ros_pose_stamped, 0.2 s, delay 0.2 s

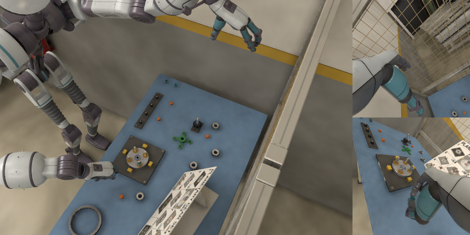R 655 -298 57, 0 0 -100, 68 74 0, 3, tips 25 40 133, 27 72 136, 9 54 81. L 952 189 669, 7 17 -98, -98 -15 -10, 119, tips 21 14 152, 30 -130 154, 6 -130 154. Camera 1253 -597 1458, -31 45 -84, 83 56 -1
right_pose: {position: {x: 0.6552, y: -0.2976, z: 0.0567}, orientation: {x: 0.364, y: 0.931, z: 0.002, w: 0.000}}
right_gripper: {position: 0.0030}
right_thumb: {thumb_x: 0.0245, thumb_y: 0.0397, thumb_z: 0.1327}
right_index: {index_x: 0.0272, index_y: 0.0722, index_z: 0.1356}
right_middle: {middle_x: 0.0089, middle_y: 0.0540, middle_z: 0.0809}
left_pose: {position: {x: 0.9516, y: 0.1885, z: 0.6686}, orientation: {x: -0.757, y: 0.647, z: 0.028, w: 0.089}}
left_gripper: {position: 0.1190}
left_thumb: {thumb_x: 0.0214, thumb_y: 0.0135, thumb_z: 0.1519}
left_index: {index_x: 0.0299, index_y: -0.1296, index_z: 0.1536}
left_middle: {middle_x: 0.0058, middle_y: -0.1301, middle_z: 0.1545}

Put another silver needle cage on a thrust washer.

right_pose: {position: {x: 0.6675, y: -0.2106, z: 0.0783}, orientation: {x: 0.346, y: 0.938, z: 0.001, w: 0.001}}
right_gripper: {position: 0.0000}
right_thumb: {thumb_x: 0.0251, thumb_y: 0.0449, thumb_z: 0.1307}
right_index: {index_x: 0.0280, index_y: 0.0672, index_z: 0.1330}
right_middle: {middle_x: 0.0088, middle_y: 0.0544, middle_z: 0.0800}
left_pose: {position: {x: 0.9520, y: 0.1890, z: 0.6685}, orientation: {x: -0.757, y: 0.647, z: 0.028, w: 0.089}}
